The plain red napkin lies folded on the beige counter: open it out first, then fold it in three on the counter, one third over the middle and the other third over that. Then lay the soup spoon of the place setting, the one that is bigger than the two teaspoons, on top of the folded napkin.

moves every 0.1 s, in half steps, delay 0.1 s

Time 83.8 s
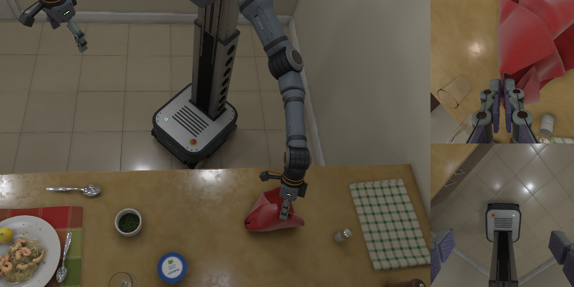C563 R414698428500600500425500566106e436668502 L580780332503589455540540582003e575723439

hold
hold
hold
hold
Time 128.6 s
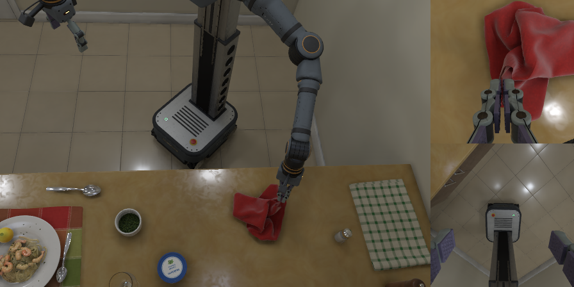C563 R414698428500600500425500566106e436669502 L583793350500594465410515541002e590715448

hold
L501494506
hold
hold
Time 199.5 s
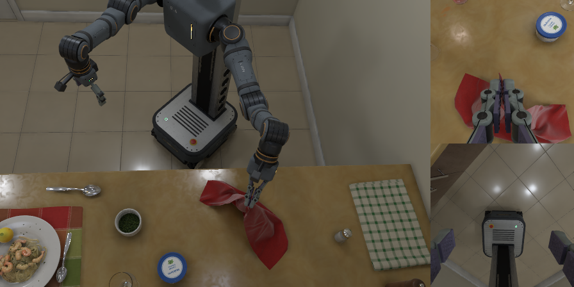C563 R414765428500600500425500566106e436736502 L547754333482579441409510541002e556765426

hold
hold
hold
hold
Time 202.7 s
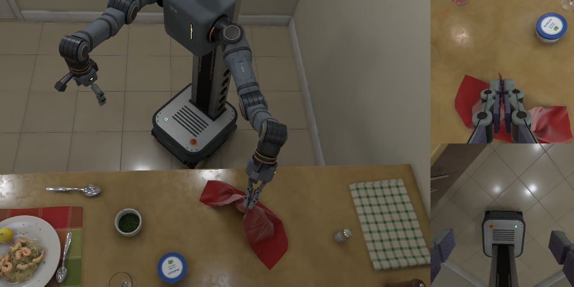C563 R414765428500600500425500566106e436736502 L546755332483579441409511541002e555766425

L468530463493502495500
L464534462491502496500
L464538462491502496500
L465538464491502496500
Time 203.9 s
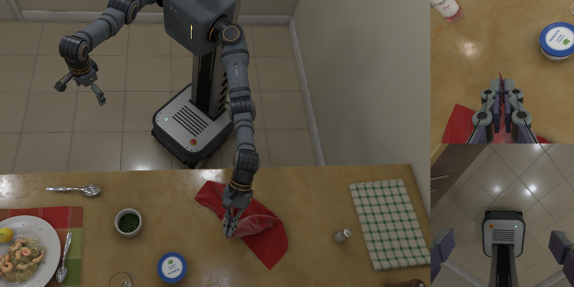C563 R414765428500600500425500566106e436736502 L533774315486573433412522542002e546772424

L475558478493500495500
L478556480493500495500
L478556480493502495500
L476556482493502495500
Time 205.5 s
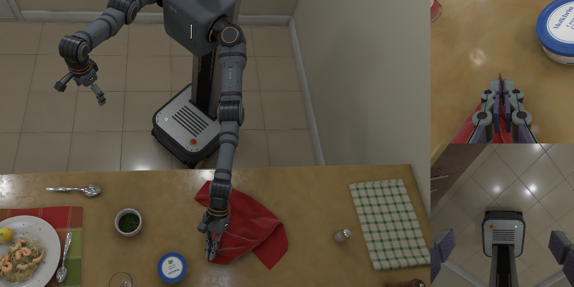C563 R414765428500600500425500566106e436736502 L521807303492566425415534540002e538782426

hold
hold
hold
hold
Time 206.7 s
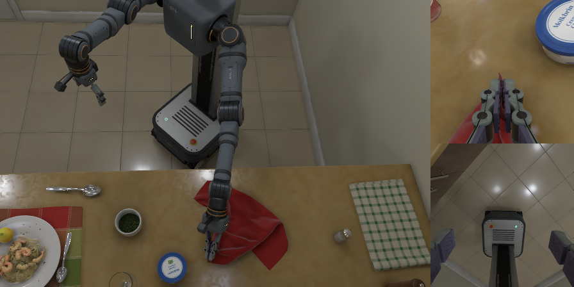C563 R414765428500600500425500566106e436736502 L521808303492566425415534539003e538782426

hold
hold
hold
hold
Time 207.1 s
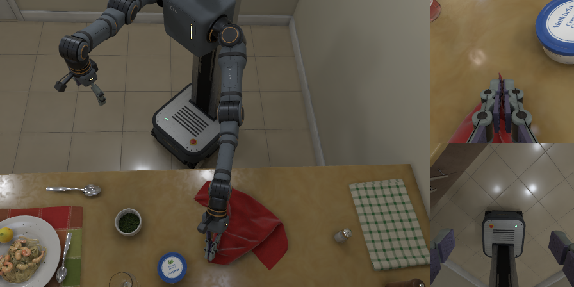C563 R414765428500600500425500566106e436736502 L521808303492566425415534539002e538782426

hold
hold
hold
hold
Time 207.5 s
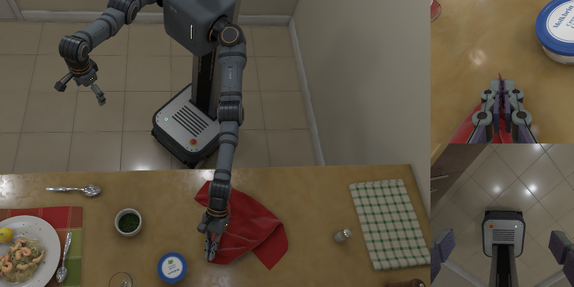C563 R414765428500600500425500566106e436736502 L521808303492566425415534539003e538782426

hold
hold
hold
hold
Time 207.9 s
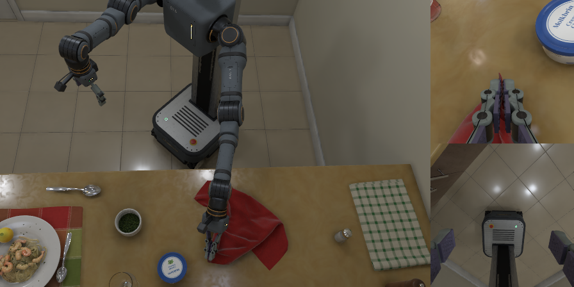C563 R414765428500600500425500566106e436736502 L521808303492566425415534539002e538782426

hold
hold
hold
hold
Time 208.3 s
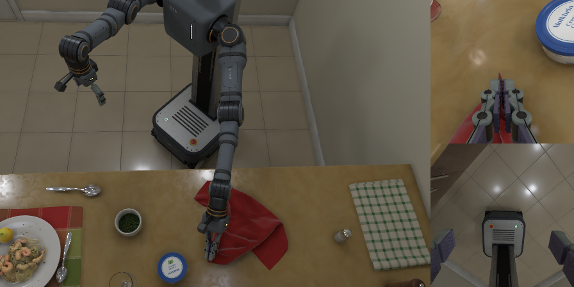C563 R414765428500600500425500566106e436736502 L521808303492566425415534539003e538782426

hold
hold
hold
hold
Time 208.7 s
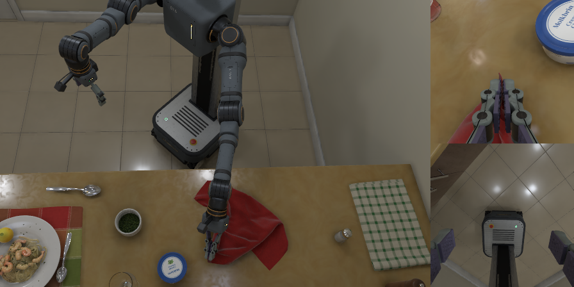C563 R414765428500600500425500566106e436736502 L521808303492566425415534539002e538782426

hold
hold
hold
hold
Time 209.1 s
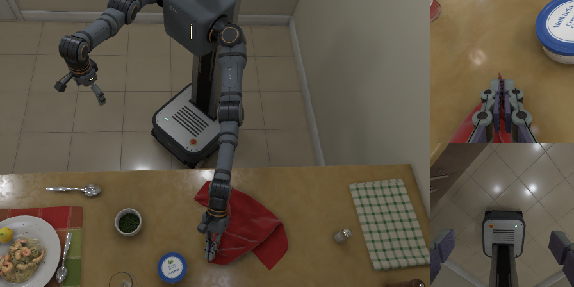C563 R414765428500600500425500566106e436736502 L521808303492566425415534539003e538782426

hold
hold
hold
hold
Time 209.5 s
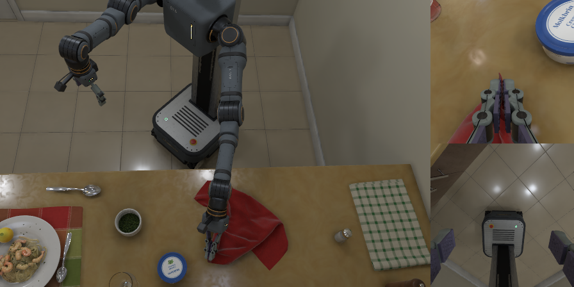C563 R414765428500600500425500566106e436736502 L521808303492566425415534539002e538782426

hold
hold
hold
hold
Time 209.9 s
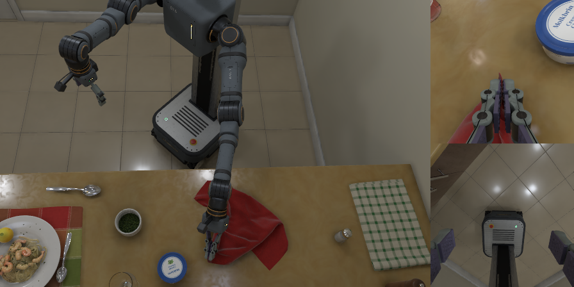C563 R414765428500600500425500566106e436736502 L521808303492566425415534539002e538782426

hold
hold
hold
hold
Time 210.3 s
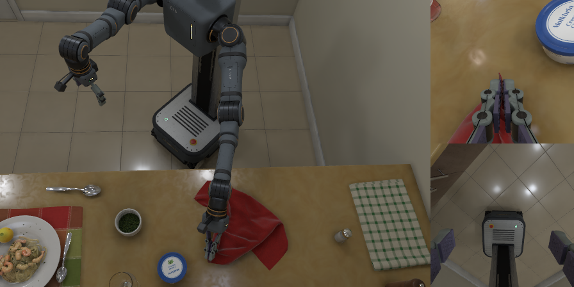C563 R414765428500600500425500566106e436736502 L521808303492566425415534539002e538782426

hold
hold
hold
hold
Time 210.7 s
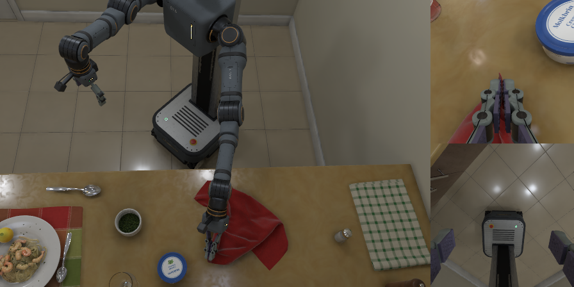C563 R414765428500600500425500566106e436736502 L521808303492566425415534539002e538782426

hold
hold
hold
hold
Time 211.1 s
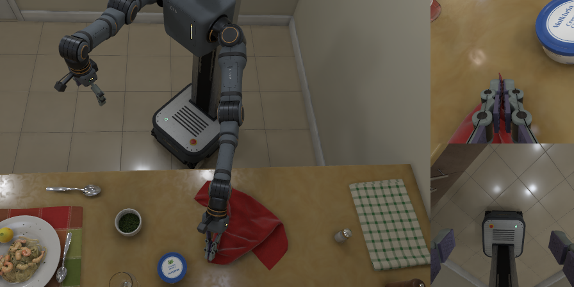C563 R414765428500600500425500566106e436736502 L521808303492566425415534539002e538782426

hold
hold
hold
hold
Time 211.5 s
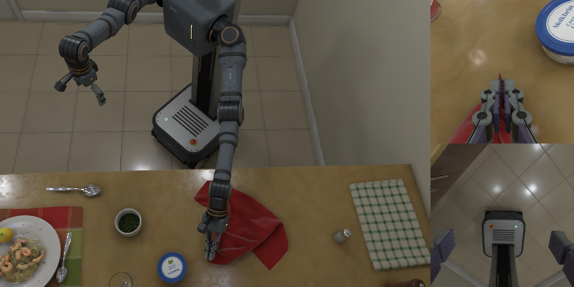C563 R414765428500600500425500566106e436736502 L521808303492566425415534539002e538782426

hold
hold
hold
hold
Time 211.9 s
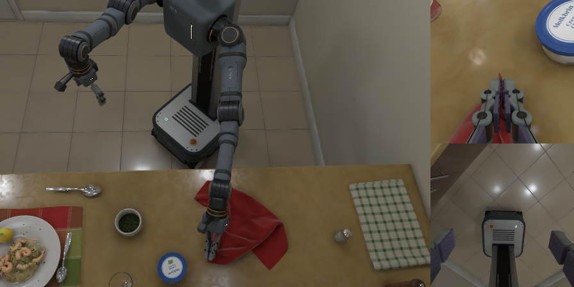C563 R414765428500600500425500566106e436736502 L521808303492566425415534539003e538782426

hold
hold
hold
hold
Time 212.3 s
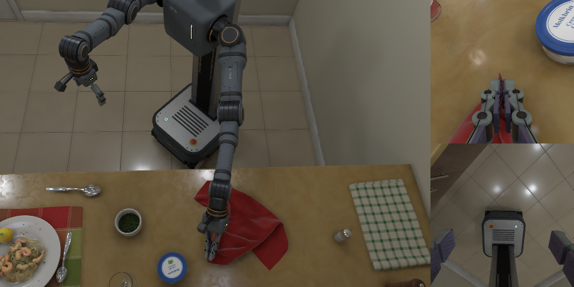C563 R414765428500600500425500566106e436736502 L521808303492566425415534539002e538782426

hold
hold
hold
hold
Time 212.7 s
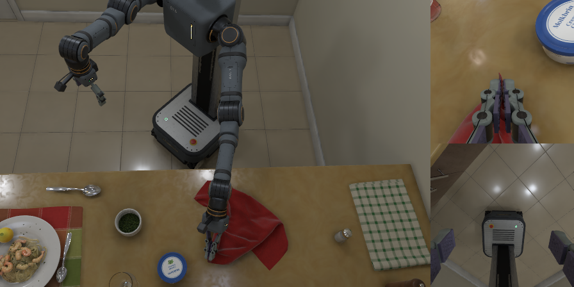C563 R414765428500600500425500566106e436736502 L521808303492566425415534539003e538782426

hold
hold
hold
hold
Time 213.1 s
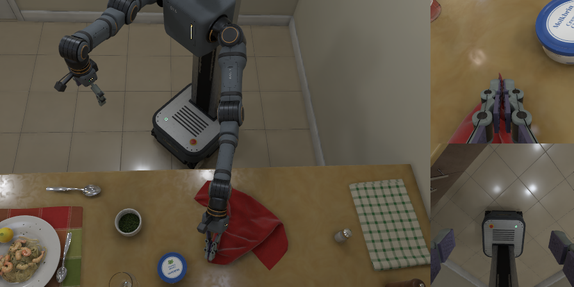C563 R414765428500600500425500566106e436736502 L521808303492566425415534539002e538782426

hold
hold
hold
hold
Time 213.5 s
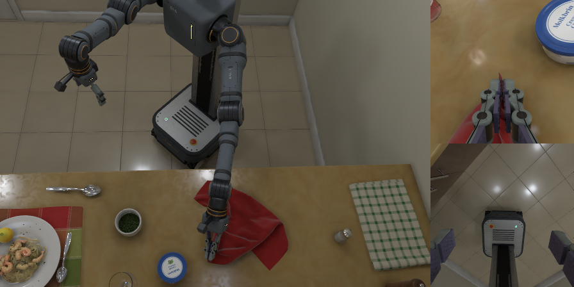C563 R414765428500600500425500566106e436736502 L521808303492566425415534539003e538782426

hold
hold
L502490508
L506482511502500500500
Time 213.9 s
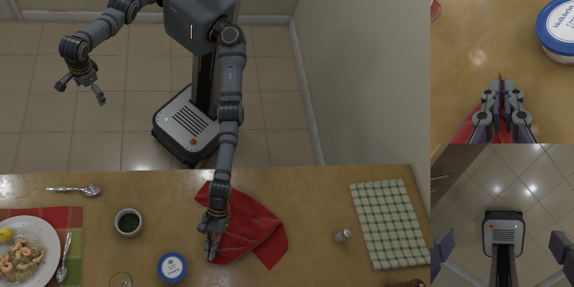C563 R414765428500600500425500566106e436736502 L521808303492566425415534539002e538782426

L511470516504502501500
L516458521506502501500
L522450528509502502500
L527446534511502502500
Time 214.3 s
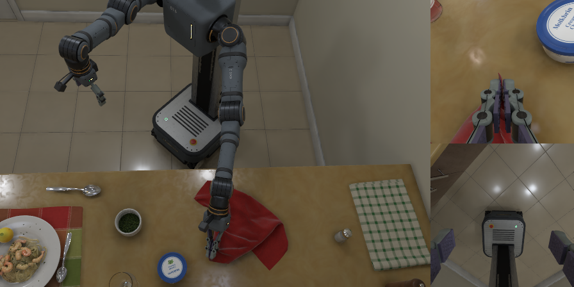C563 R414765428500600500425500566106e436736502 L522805304491567426415533540003e539782426

L530446539515502503500
L533448545517502503500
L538450548519502502500
L539454554518502501500
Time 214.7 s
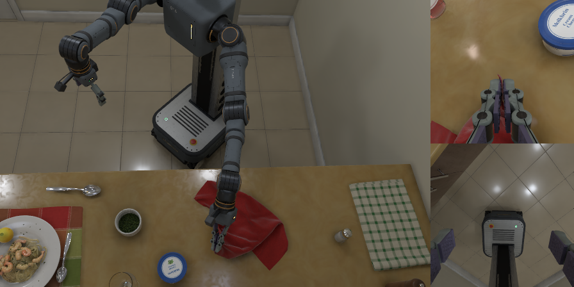C563 R414765428500600500425500566106e436736502 L527797309490572431415529543002e543781426

L544460557518502501500
L546468558518502501500
L548476560520500500500
L548482560520500500500
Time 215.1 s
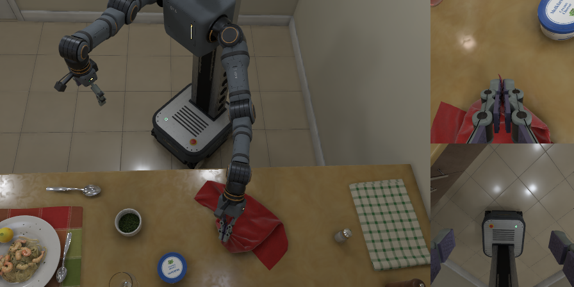C563 R414765428500600500425500566106e436736502 L533791316489578438415525547003e549780426

L548490560522500500500
L548494558522502500500
L552494557524502499500
L552496557524502499500
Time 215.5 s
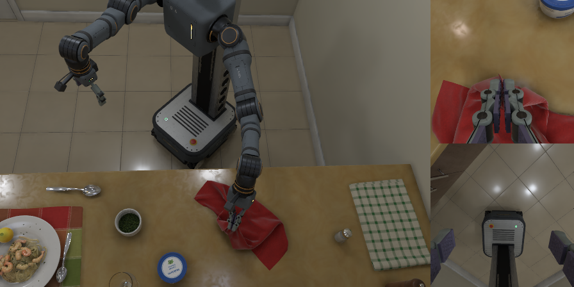C563 R414765428500600500425500566106e436736502 L540789325489584446415520549002e555779427

L549496556522502500500
L545496552518500501500
L535496544516500501500
L527498535512500500500
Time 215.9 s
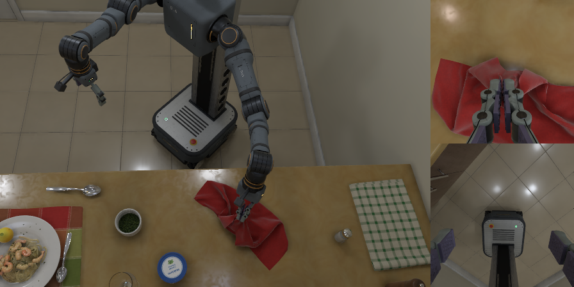C563 R414766428500600500425500566106e436736502 L547789332489589456416515552003e561777428

L517498523
hold
hold
hold
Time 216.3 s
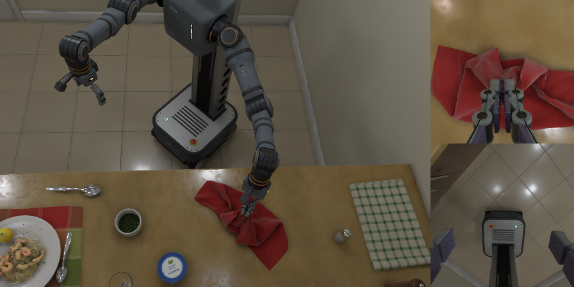C563 R414765428500600500425500566106e436736502 L550789336489591461416512552002e563777429

hold
hold
hold
L501498504
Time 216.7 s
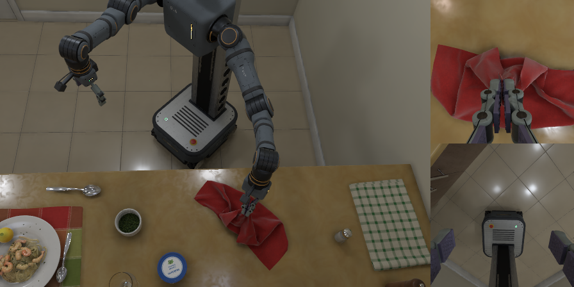C563 R414766428500600500425500566106e436736502 L551789336489591461416512553003e563777429

R502496508
R502492508
R502488508
R502484510e500484500 L501498506e502490502
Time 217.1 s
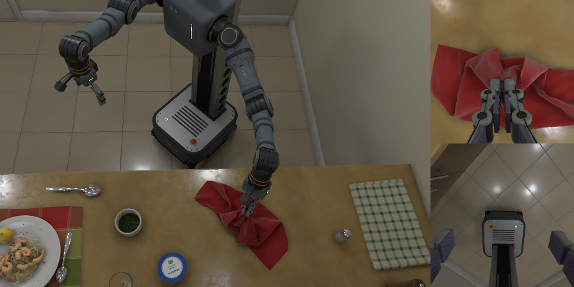C563 R414765428500600500425500566106e436736502 L551789336489591461416512553002e564776429

R502480510e500482500 Le503490504
R502474508e500476500 Le507486505
R500470508e500472500 Le507482507
R500466508e500468500 L499498504e507478507
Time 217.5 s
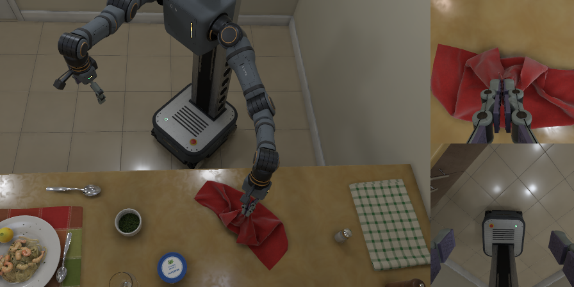C563 R414762428500600500425500566106e436733502 L551789336489591461416512552003e565775430

R500464508e500466500 Le509476506
R502460508e500462500 Le510474508
R502456508e500458500 Le512470510
R502452508e500454500 Le512468510
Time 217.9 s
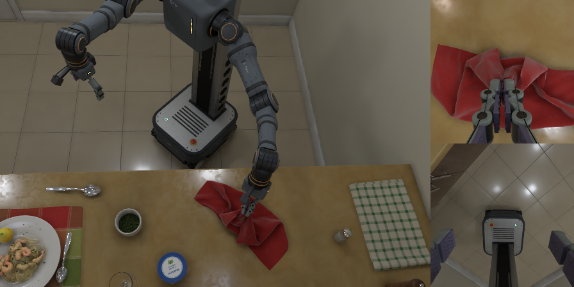C563 R414757428500600500425500566106e436727502 L551789336489591461416512552002e567771432

R502448508e500450500 L501498506e510464510
R502444510e500448500 Le510462510
R502442510e500444500 Le510460510
R502440508e500444500 Le508460511
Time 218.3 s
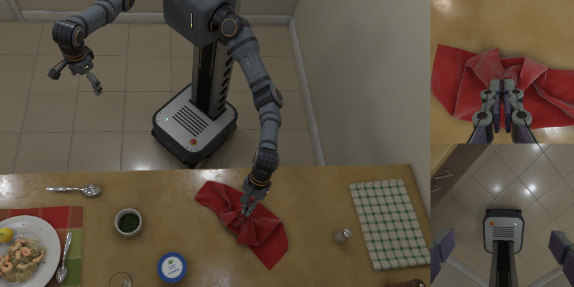C563 R414750428500600500425500566106e436720502 L551789336489591461416512552002e570766434

R502438508e500440500 Le506458511
R502436508e502440500 Le504456509
R502436508e500438500 Le502458510
R502434508e500438500 Le500456508
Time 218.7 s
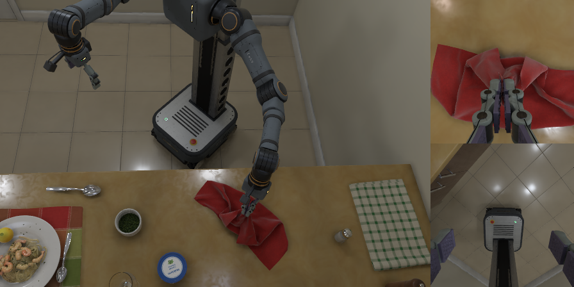C563 R414740428500600500425500566106e436711502 L551789336489591461416512552003e572759436

R502434510e500438500 Le497458507
R502432510e500438500 Le495458505
R500432510e500436500 Le493458503
R500432508e500436500 Le491458504
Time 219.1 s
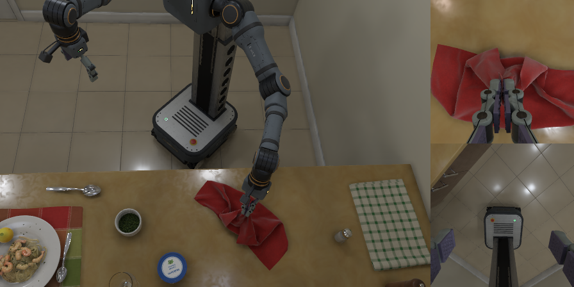C563 R414730428500600500425500566106e436701502 L551789336489591461416512553002e573752437

R500432508e500436500 Le488458502
R502434508e500436500 Le486460503
R502434508e500436500 Le484460503
R502436508e500436500 Le482460501
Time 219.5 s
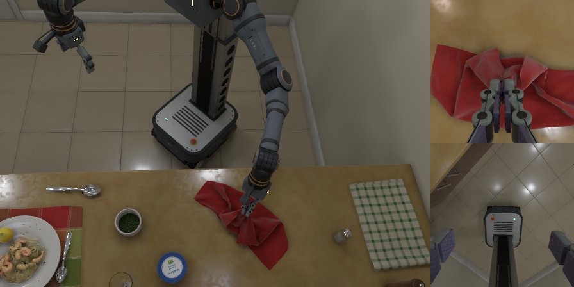C563 R414720428500600500425500566106e436691502 L551789336489591461416512553003e573746438

R502438510e500436500 Le480460502
R502440510e500438500 Le478460500
R502442510e500442500 L501496506500500500500e476462501
R502444510e500446500 Le475464499
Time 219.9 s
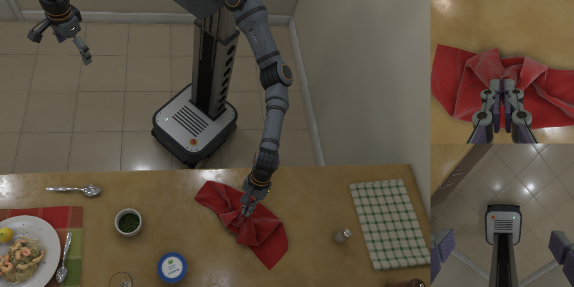C563 R414711428500600500425500566106e436681502 L551789336489591461416512553002e571739439

R502448510e500450500 Le475466499
R502450510e500452500 Le477468498
R502454510e500456500 Le477470496
R502456510e500458500 Le477472496
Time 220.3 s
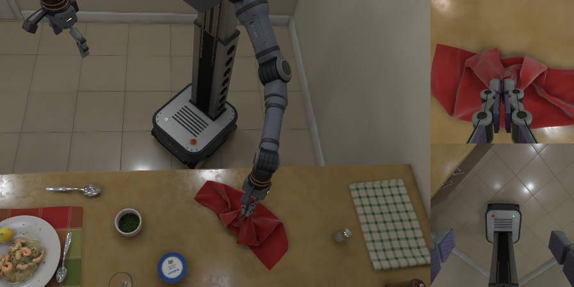C563 R414703428500600500425500566106e436673502 L551789336488592461416511553003e569734439

R502462510e500464500 L499494504e477474496
R502466510e500468500 Le479476496
R500470510e500472500 Le481478496
R500474510
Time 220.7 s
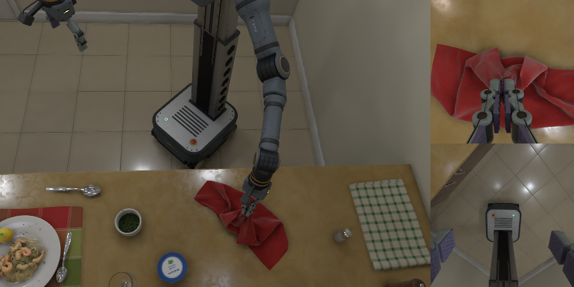C563 R414696428500600500425500566106e436667502 L551789336488592462416511553002e566730439

R500478510e500480500 Le483484495
R502482510
R502486510 L501494506
hold
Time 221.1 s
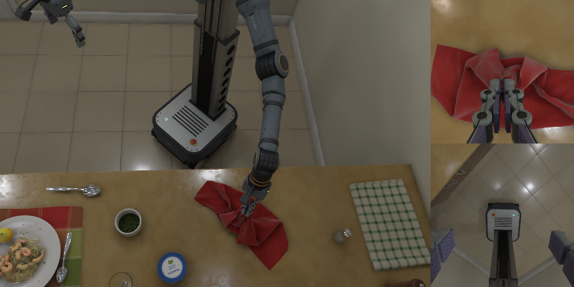C563 R414693428500600500425500566106e436663502 L551789336488592461416512553003e565727439

hold
hold
hold
hold
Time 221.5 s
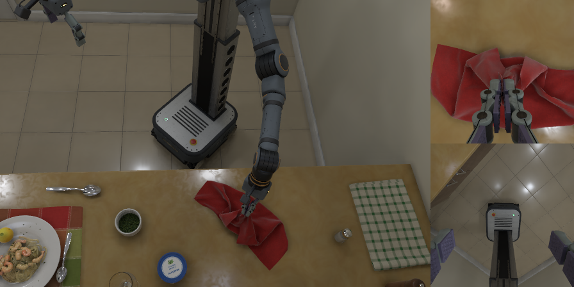C563 R414692428500600500425500566106e436663502 L551789336488592461416512553002e565727439

hold
hold
hold
hold
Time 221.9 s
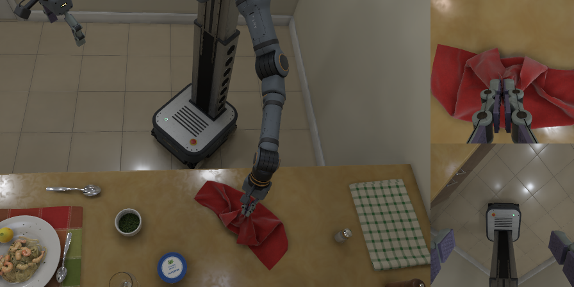C563 R414692428500600500425500566106e436663502 L551789336488592461416512553003e565727439

hold
hold
hold
hold
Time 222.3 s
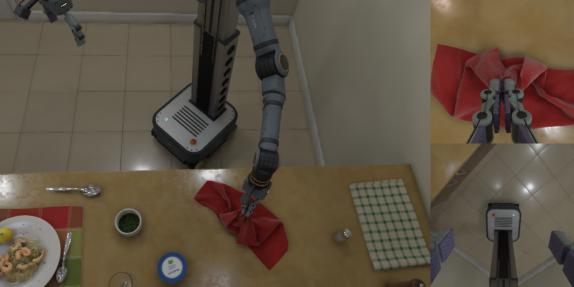C563 R414692428500600500425500566106e436663502 L551789336489592461416512553002e565727439

hold
hold
hold
hold
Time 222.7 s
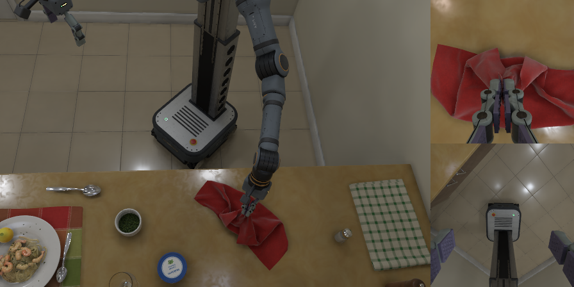C563 R414692428500600500425500566106e436663502 L551789336488592461416512553003e565727439

hold
hold
hold
hold
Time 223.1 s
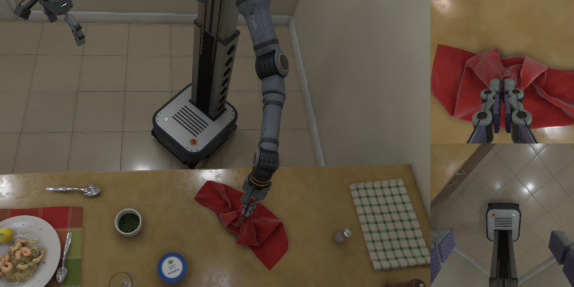C563 R414692428500600500425500566106e436663502 L551789336488592461416512553002e565727439

hold
hold
hold
hold
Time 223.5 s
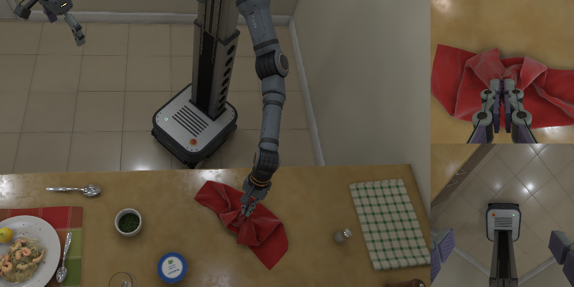C563 R414692428500600500425500566106e436663502 L551789336488592461416512553003e565727439

hold
hold
hold
hold
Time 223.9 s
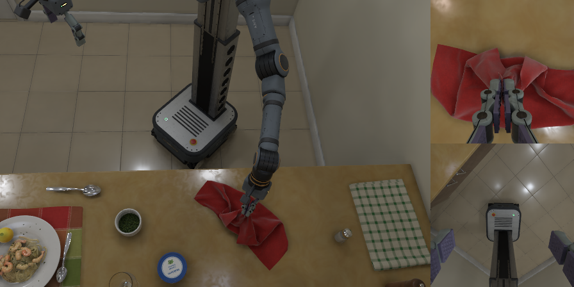C563 R414692428500600500425500566106e436663502 L551789336488592461416512553002e565727439

hold
hold
hold
hold
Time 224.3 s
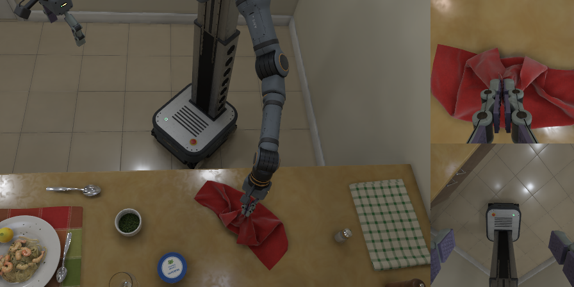C563 R414692428500600500425500566106e436663502 L551789336488592461416512553003e565727439

hold
hold
hold
hold
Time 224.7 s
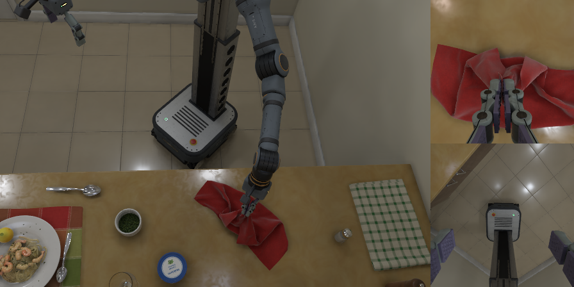C563 R414692428500600500425500566106e436663502 L551789336488592461416512553002e565727439

hold
hold
hold
hold
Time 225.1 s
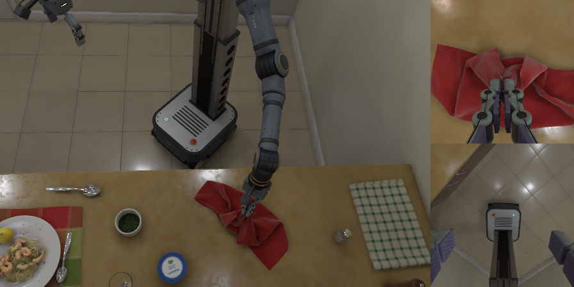C563 R414692428500600500425500566106e436663502 L551789336488592461416512553003e565727439

hold
hold
hold
hold
